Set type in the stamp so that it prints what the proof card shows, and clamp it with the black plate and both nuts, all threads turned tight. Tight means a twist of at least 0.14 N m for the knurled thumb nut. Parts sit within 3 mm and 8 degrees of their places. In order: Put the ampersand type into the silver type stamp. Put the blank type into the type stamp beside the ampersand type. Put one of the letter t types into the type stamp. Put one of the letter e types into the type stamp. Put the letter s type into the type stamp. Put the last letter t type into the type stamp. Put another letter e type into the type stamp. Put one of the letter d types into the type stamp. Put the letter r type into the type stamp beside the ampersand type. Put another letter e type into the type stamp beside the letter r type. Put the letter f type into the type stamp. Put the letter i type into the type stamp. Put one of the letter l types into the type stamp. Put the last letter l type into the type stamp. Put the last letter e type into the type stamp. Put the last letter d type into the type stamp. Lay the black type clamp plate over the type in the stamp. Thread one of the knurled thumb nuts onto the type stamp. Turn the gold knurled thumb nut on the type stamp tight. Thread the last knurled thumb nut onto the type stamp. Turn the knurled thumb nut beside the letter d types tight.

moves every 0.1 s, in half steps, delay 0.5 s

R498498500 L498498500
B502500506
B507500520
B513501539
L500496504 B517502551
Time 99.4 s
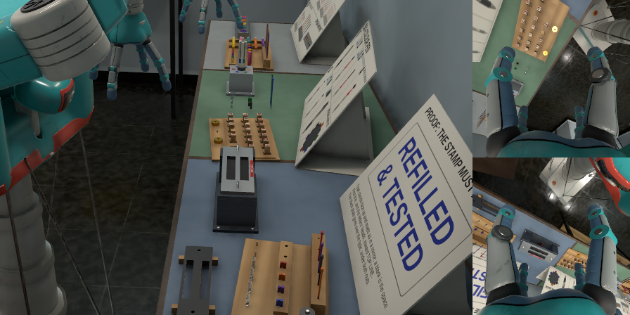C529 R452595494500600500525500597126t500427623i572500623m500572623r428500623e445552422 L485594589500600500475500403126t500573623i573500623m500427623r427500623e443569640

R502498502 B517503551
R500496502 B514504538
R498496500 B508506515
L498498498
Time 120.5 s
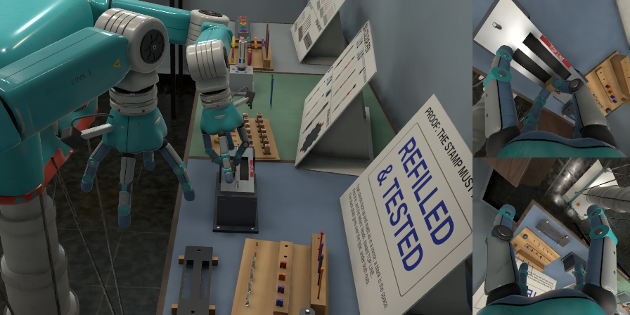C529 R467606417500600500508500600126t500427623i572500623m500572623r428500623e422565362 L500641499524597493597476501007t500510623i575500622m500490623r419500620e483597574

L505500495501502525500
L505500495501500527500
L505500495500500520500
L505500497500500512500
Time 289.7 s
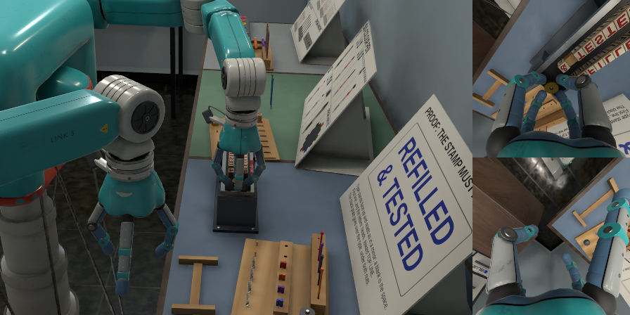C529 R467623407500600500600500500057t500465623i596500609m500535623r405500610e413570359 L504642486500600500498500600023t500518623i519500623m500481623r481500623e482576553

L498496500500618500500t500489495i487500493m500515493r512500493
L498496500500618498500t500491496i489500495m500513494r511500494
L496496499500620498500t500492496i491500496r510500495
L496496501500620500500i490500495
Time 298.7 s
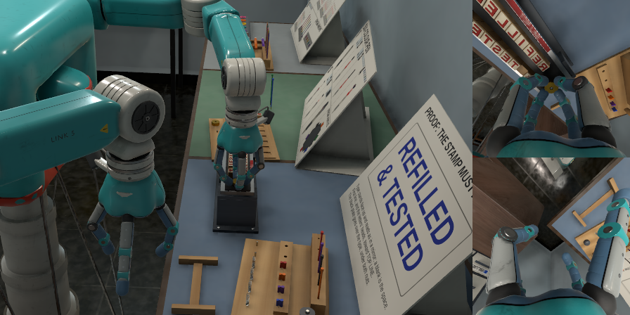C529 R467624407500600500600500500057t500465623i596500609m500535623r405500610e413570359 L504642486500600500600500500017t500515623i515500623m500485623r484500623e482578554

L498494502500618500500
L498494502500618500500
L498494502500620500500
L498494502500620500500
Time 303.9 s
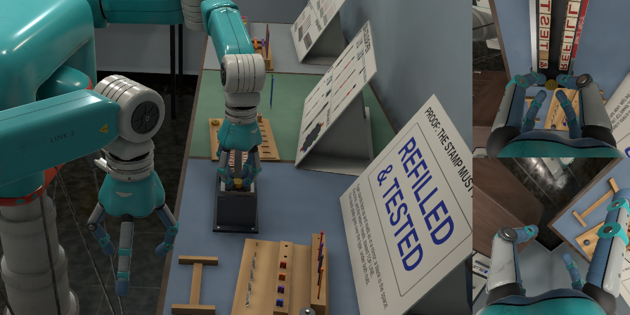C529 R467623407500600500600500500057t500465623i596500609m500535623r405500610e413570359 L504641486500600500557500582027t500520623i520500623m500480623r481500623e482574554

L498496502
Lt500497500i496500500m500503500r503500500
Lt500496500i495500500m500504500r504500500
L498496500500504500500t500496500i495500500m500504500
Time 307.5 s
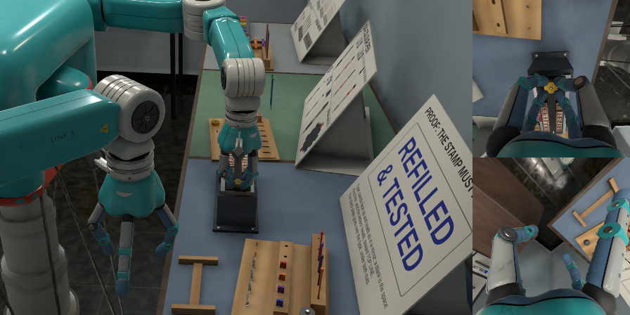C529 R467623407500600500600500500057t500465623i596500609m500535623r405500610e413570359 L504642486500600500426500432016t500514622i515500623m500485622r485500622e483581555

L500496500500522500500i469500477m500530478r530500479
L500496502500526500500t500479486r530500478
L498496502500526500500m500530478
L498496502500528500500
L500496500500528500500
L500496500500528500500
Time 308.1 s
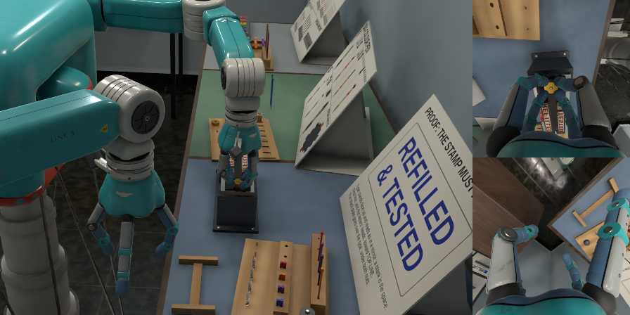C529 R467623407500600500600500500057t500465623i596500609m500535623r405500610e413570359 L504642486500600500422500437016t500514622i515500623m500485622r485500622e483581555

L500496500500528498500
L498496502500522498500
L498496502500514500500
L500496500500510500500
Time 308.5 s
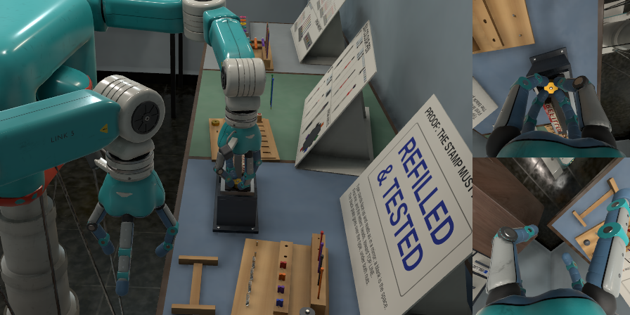C529 R467623407500600500600500500057t500465623i596500609m500535623r405500610e413570359 L504643486500600500410500456016t500514622i514500622m500485622r486500622e483581555

L498496500500510500500
L498498500500500500500
hold
hold
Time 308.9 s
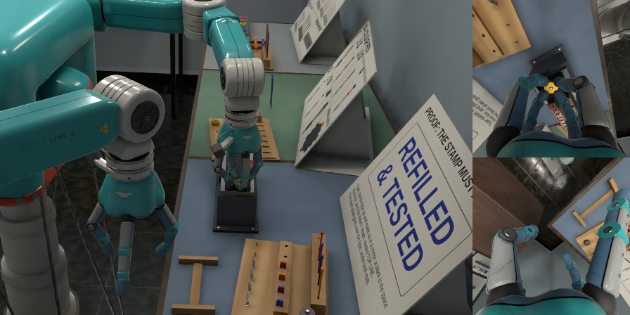C529 R467624407500600500600500500057t500465623i596500609m500535623r405500610e413570359 L504642486500600500405500470016t500514622i514500622m500485622r486500622e483581555

hold
hold
L498496500t500483490i474500483m500526483r525500484
L498494500t500493497i489500495m500511495r511500495
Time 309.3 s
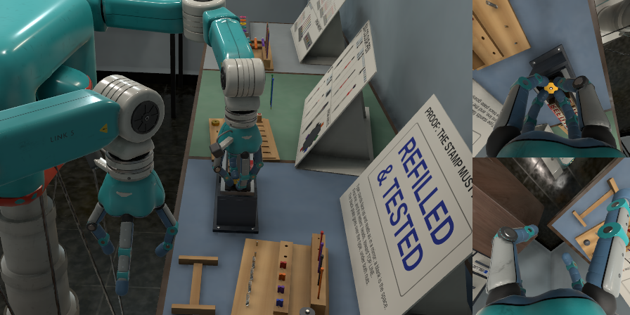C529 R467623407500600500600500500057t500465623i596500609m500535623r405500610e413570359 L504643486500600500404500471016t500514622i514500622m500485622r485500622e483581555

L500490500t500501500i501500500m500499500r499500500
L500484502t500502500i502500500m500498500r498500500
L500476500t500502499i502500499m500498499r498500499
L497472504500500500500m500499500
L496468520500498500500t500502500i503500500m500498500r498500500
L494466544500494500500t500502501i503500501m500498501r498500501
L490472573500482500500t500502501m500498501r498500501
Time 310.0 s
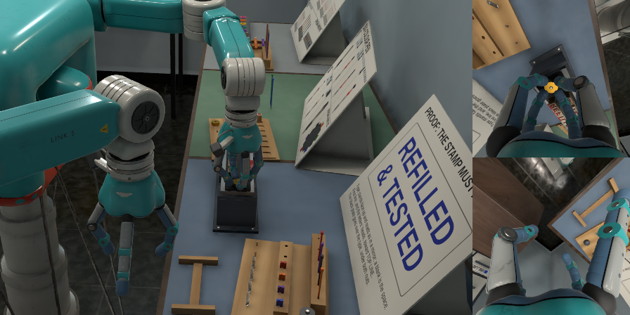C529 R467624407500600500600500500057t500465623i596500609m500535623r405500610e413570359 L504641486500600500404500471019t500516622i516500623m500483623r484500623e483580555

L484482597500468500500t500502501m500498501r498500501
L482492605500454500500
L483496603500444502500i501500500
L484494605500438502500
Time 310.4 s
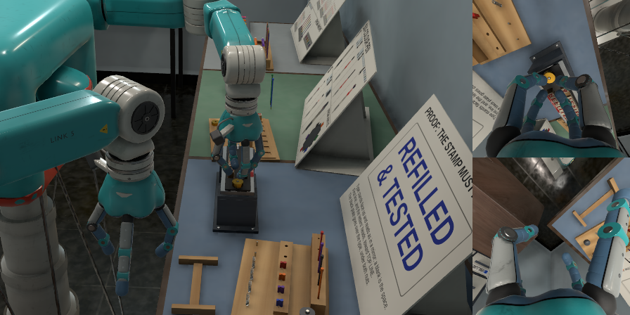C529 R467624407500600500600500500057t500465623i596500609m500535623r405500610e413570359 L504635490500600500405500469023t500518622i518500622m500482622r482500622e484577560

L484492607502436500500
L484494607502438500500
L486496605500438502500
L486496605500436502500
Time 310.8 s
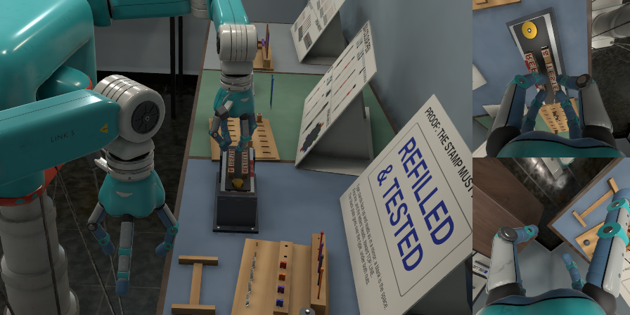C529 R467623407500600500600500500057t500465623i596500609m500535623r405500610e413570359 L500634512501600499420500440026t500520623i520500623m500480623r480500623e483574582

L486496605502438500500
L484498607502438500500e442484583
L484498607500438500500e431482583
L484498607500436500500
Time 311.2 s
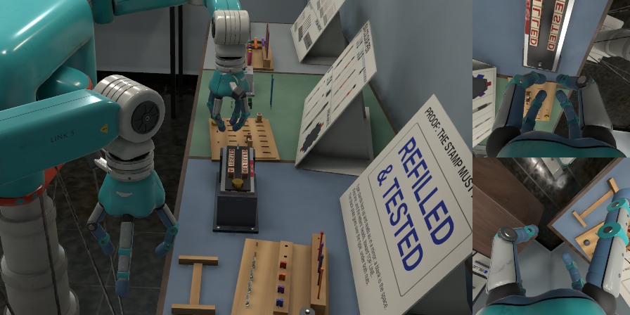C529 R467623407500600500600500500057t500465623i596500609m500535623r405500610e413570359 L497633532501600500451500413026t500520623i520500623m500480623r480500623e479573599

L484498607500438502500
L485502603500438502500
L483510601502438500500
L486528593502440500500
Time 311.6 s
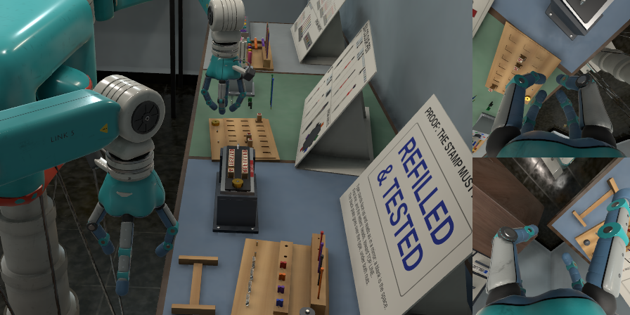C529 R467624407500600500600500500057t500465623i596500609m500535623r405500610e413570359 L494633558501600500502500400026t500520623i520500623m500480623r480500623e464569624

L490546584500444500500
L494568556500456500500
L497580528502470500500
L499570508502484500500e517522495
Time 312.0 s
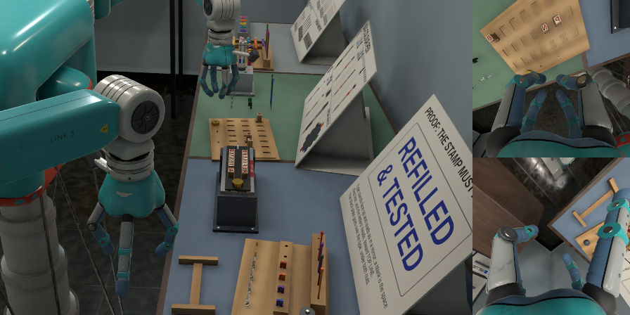C529 R467623407500600500600500500057t500465623i596500609m500535623r405500610e413570359 L491635581500600500548500412026t500520623i520500623m500480623r480500623e447568637

L500552502
L500526500
hold
hold
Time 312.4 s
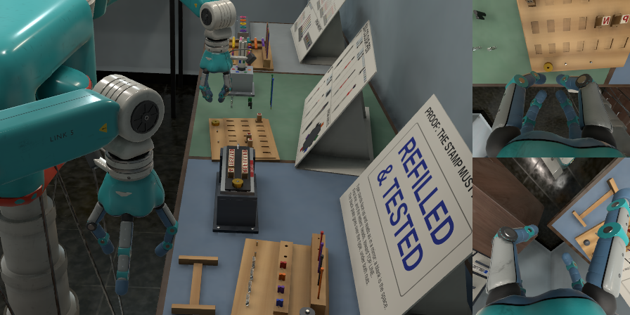C529 R467623407500600500600500500057t500465623i596500609m500535623r405500610e413570359 L489649594500600500574500433026t500520623i520500623m500480623r480500623e440571641

hold
hold
L498510502
L497522504
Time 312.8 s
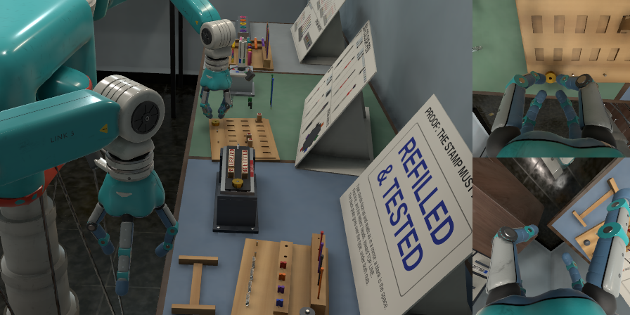C529 R467623407500600500600500500057t500465623i596500609m500535623r405500610e413570359 L489657594500600500576501435026t500520623i520500623m500480623r480500623e443574641

L500526502
L500522502
L498514502
L498508502
hold
L500498500
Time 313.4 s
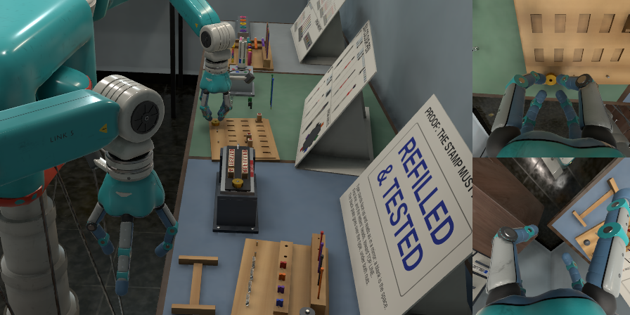C529 R467623407500600500600500500057t500465623i596500609m500535623r405500610e413570359 L489659594500600500576501435026t500520623i520500623m500480623r480500623e443575641

hold
hold
hold
hold
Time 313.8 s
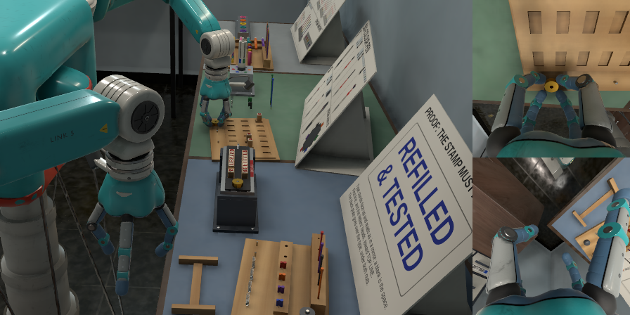C529 R467623407500600500600500500057t500465623i596500609m500535623r405500610e413570359 L489663595500600500576501435026t500520623i520500623m500480623r480500623e444577640

L500498500498500498500t500496500i495500500m500505500r504500500
L500496500
L500496500t500496500i495500500m500505500r505500500
L500496500t500496500i495500500m500505500r505500500
L500494500t500499499i498500499m500502499r501500499
L500490500t500496498i493500497m500508497r506500497
L500472502t500493496i488500493m500513493r511500494
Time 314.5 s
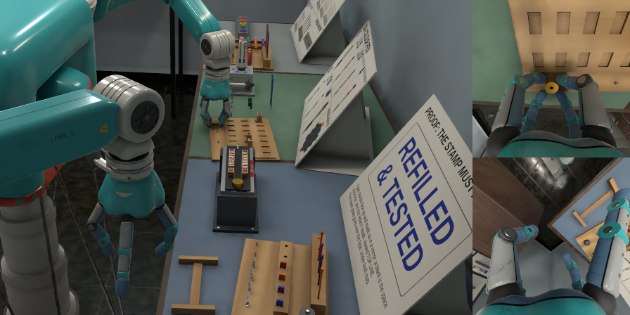C529 R467623407500600500600500500057t500465623i596500609m500535623r405500610e413570359 L490663594500600500576500435025t500519623i520500623m500481623r481500623e444577640

L500448502500496500500t500491496i486500493m500514493r513500494
L498420500500478500500
L500402492500460500500i488500494r512500494
L503402472500442500500
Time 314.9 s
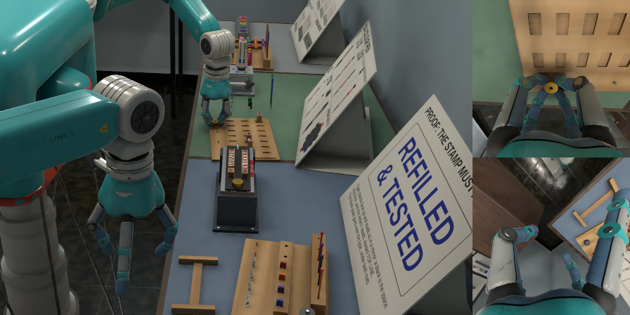C529 R467623407500600500600500500057t500465623i596500609m500535623r405500610e413570359 L490663594501600500576499435019t500516624i517500624m500483624r484500624e444577641

L508412447500428502500e526474481
L515436419500420502500e555484466
L521462402500420500500e574496453
L522482394500420500500e582504442
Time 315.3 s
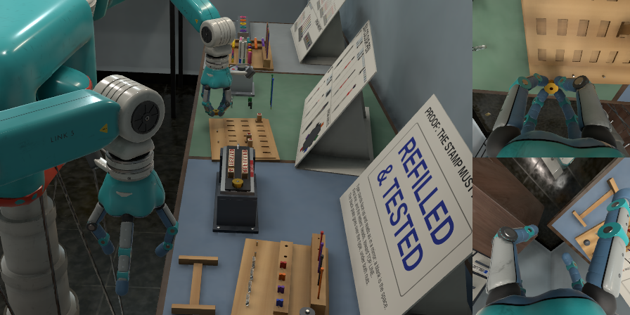C529 R467623407500600500600500500057t500465623i596500609m500535623r405500610e413570359 L490650594501600500583499444017t500515623i515500623m500485623r485500623e440570642

L524492393500420500500e584506430
L524496393500420500500
L523496388500418500500
L523496390500418500500
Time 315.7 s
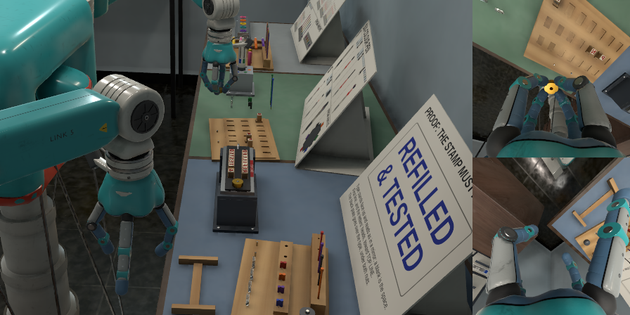C529 R467623407500600500600500500057t500465623i596500609m500535623r405500610e413570359 L492635584500600500599500487017t500515623i515500623m500485623r485500623e445567638

L522498394500422500500
L520502396498432498500
L517508401498446498500
L512516425500468500500
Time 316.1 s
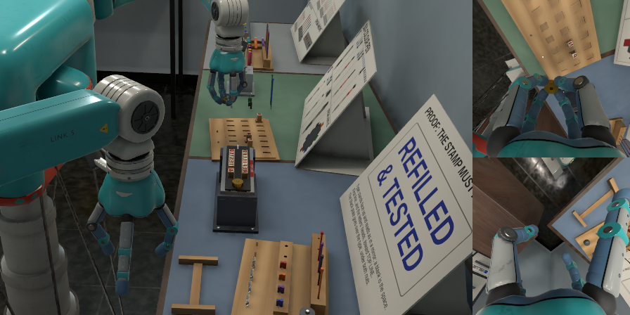C529 R467623407500600500600500500057t500465623i596500609m500535623r405500610e413570359 L498633557500600500586500551017t500515623i515500623m500485623r485500623e467568619

L507520450500488500500
L504512478
L499502494
hold
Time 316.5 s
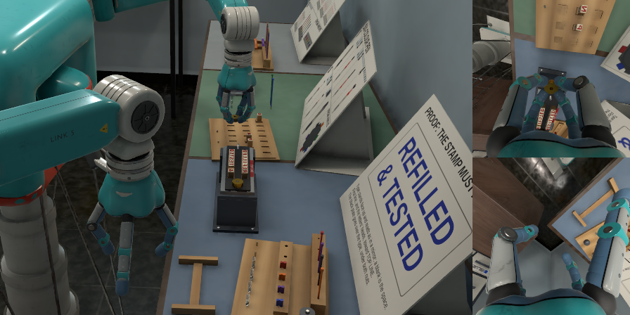C529 R467623407500600500600500500057t500465623i596500609m500535623r405500610e413570359 L503634534500600500547500588017t500516623i515500623m500485623r485500623e479570599

hold
L500496502500498500500
L498500502500490500500
L496506499500484500500
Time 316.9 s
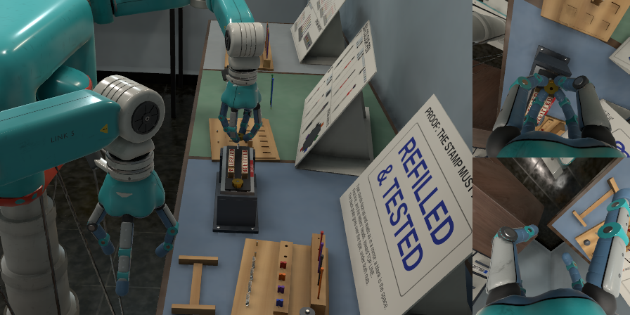C529 R467624407500600500600500500057t500465623i596500609m500535623r405500610e413570359 L505638525500600501539499592017t500516623i515500623m500485623r485500623e481572592

L496508497500480500500e501498496
L498506498500476500500
L498504500500474500500
L498506500500474500500
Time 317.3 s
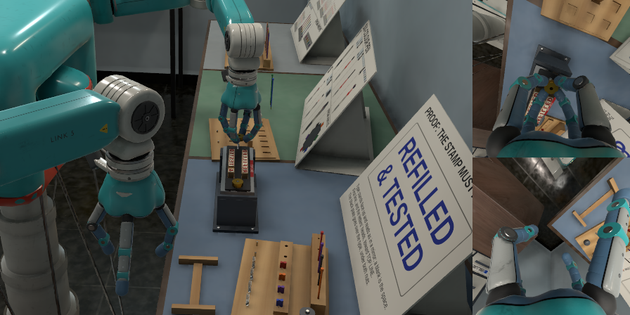C529 R467623407500600500600500500057t500465623i596500609m500535623r405500610e413570359 L505638525500600500538500592017t500516623i515500623m500485623r485500623e481573592

L498508500500474500500
L498506500500474500500
L498504500500478498500
hold
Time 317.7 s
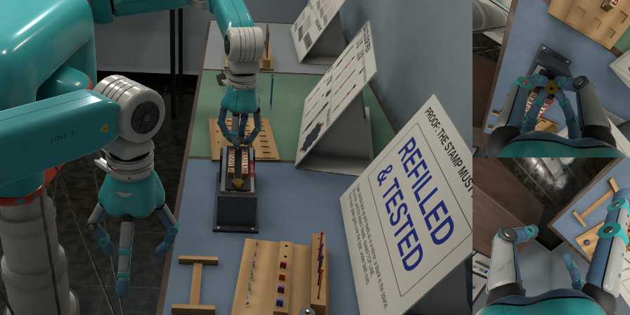C529 R467623407500600500600500500057t500465623i596500609m500535623r405500610e413570359 L505640525500600501521500598017t500516623i515500623m500485623r485500623e481573592

L498500500500498500500
hold
L500498500500500500500
hold
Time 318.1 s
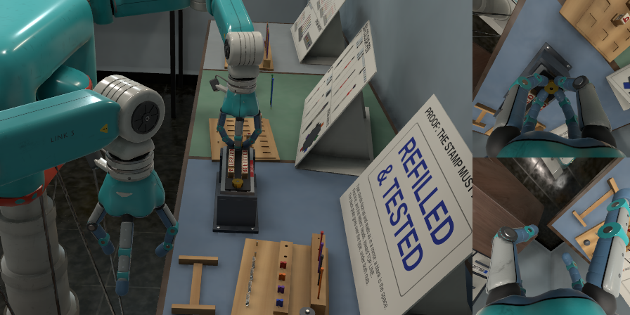C529 R467623407500600500600500500057t500465623i596500609m500535623r405500610e413570359 L504642525500600500502500600017t500516623i515500623m500485623r485500622e482573591

hold
hold
hold
hold
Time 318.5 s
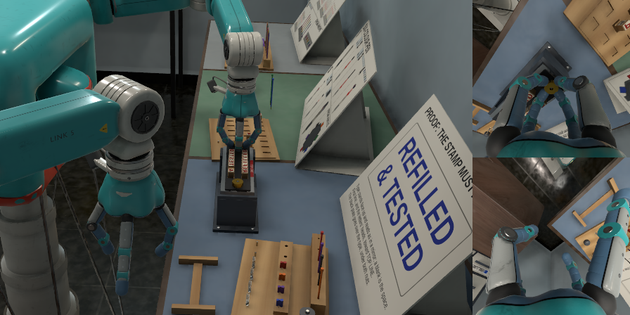C529 R467623407500600500600500500057t500465623i596500609m500535623r405500610e413570359 L504642525500600500499500600017t500516623i515500623m500485623r485500622e482573591

L498498500500508500500
L498496500500548500500t500490495i487501494m500514493r513501494
L500496500500588500500i487501494r513501494
L498496500498608500500i486501494r513501494
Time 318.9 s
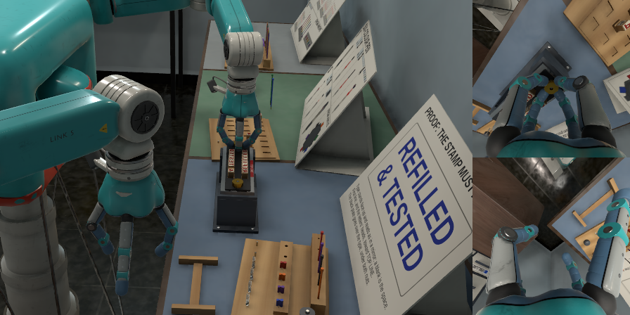C529 R467623407500600500600500500057t500465623i596500609m500535623r405500610e413570359 L504642525500600500499500600017t500516623i515500623m500485623r485500622e482573591

L498496500498612500500i486501493r513501493
L498496500500612500500i486501493r513501493
L498496500500612500500i486501493r513501493
R498498500 L498496500500612500500i486502493r513502494
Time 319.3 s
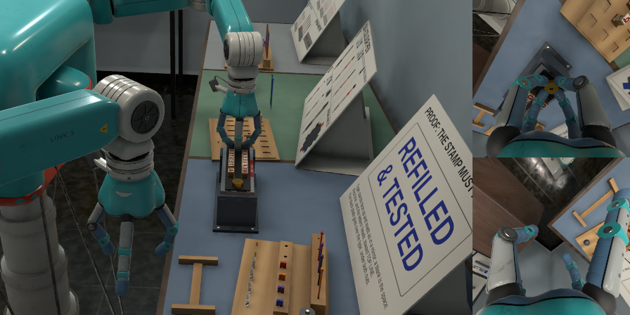C529 R467623407500600500600500500057t500465623i596500609m500535623r405500610e413570359 L504642525500600500523500597017t500516623i515500623m500485623r485500623e482574592

L500496500500612498500i486502493r513502494
L500496500500614498500i486502493r513502494
L500496500500612500500i486502493r513502493
L500498500500612500500i486502493r513502493e500498498
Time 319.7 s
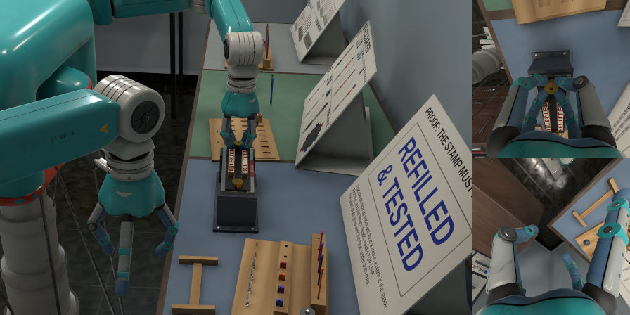C529 R467623407500600500600500500057t500465623i596500609m500535623r405500610e413570359 L504642524500600500587500549017t500515623i515500623m500485623r485500622e482576592

L500496500500612500500i486502493r513502493
L500496500500612500500i486502493r513502493
L500496500500612500500i486502493r513502493
L500496500500614500500i486502493r513502493
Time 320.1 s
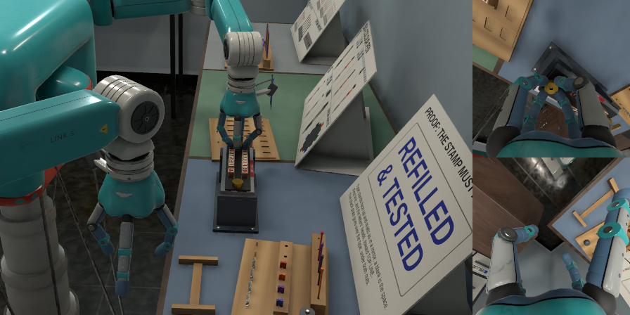C529 R467624407500600500600500500057t500465623i596500609m500535623r405500610e413570359 L504642525500600500597500477017t500515623i515500623m500485623r485500623e482577592

L500496500500612500500i487502493r514502493
L500496500500612500500i487502493r514502493
L500496500500612500500i487502493m500514492r514502493
L500496500500612500500i487502493r514502493
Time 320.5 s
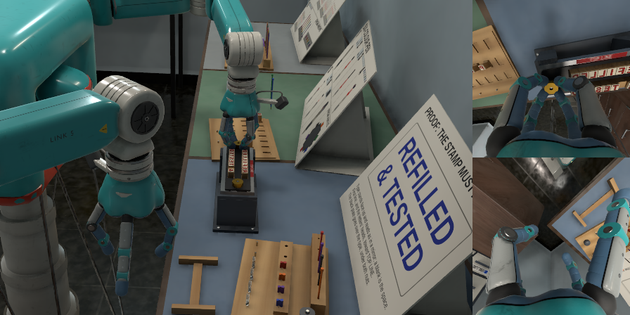C529 R467624407500600500600500500057t500465623i596500609m500535623r405500610e413570359 L504642525500600500538500408017t500515623i515500623m500485623r485500623e482577592

L500496500500614500500i487502493r514502493
L500496500500612500500i487502493m500514493r514502493
L500496500500612500500i487502493r514502493
L500496500500612500500i487502493r514502493
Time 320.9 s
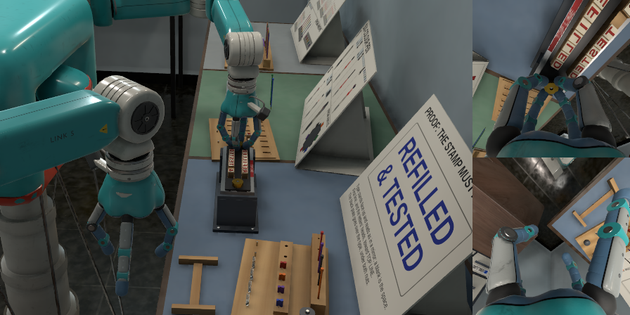C529 R467624407500600500600500500057t500465623i596500609m500535623r405500610e413570359 L504642525500600500466500406017t500515623i515500623m500485623r485500623e482578592

L498496500500612500500i487502493r513502493
L498496500500614500500i487502493r513502493e500494500
L500496500500612500500i487502493r513502493
L500494500500612500500i487502493r513502493
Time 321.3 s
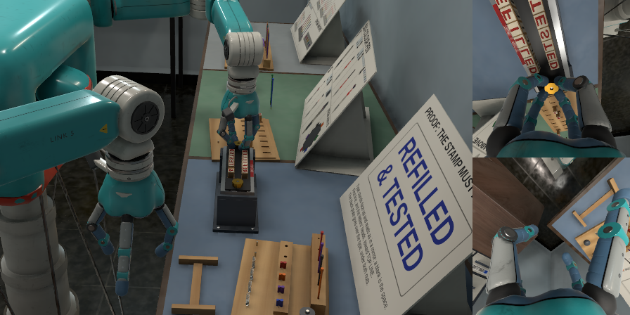C529 R467624407500600500600500500057t500465623i596500609m500535623r405500610e413570359 L504642525500600500404500473017t500516623i515500623m500485623r485500623e482580593

L498494500500604500500i487502493r513502493
L498496500500566500500i486502494r513502494
Li486502494r513502494
L500494500500504500500i486502494r513502494
